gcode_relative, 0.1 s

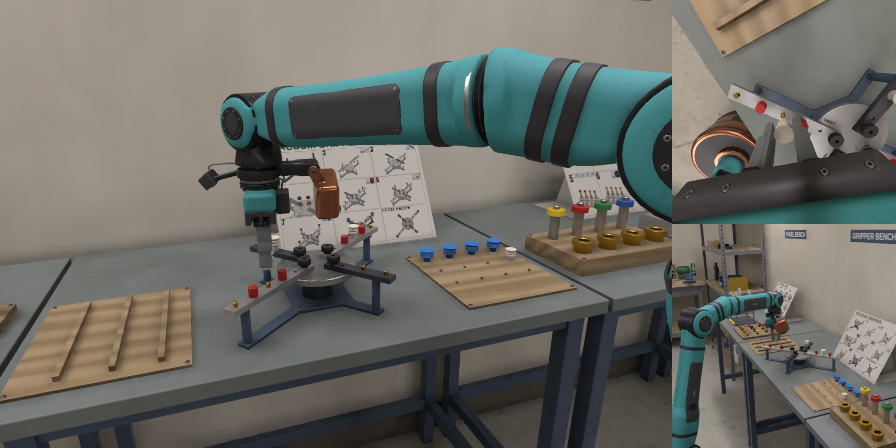R 683 337 130, 0 0 -100, 96 -27 0, 24. Camera -25 487 412, 89 -35 -30, -37 -93 -2

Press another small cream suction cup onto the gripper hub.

G91 G1 X-0.3 Y-0.1 Z-0.1 A0.0 B0.0 C0.0 S0.4
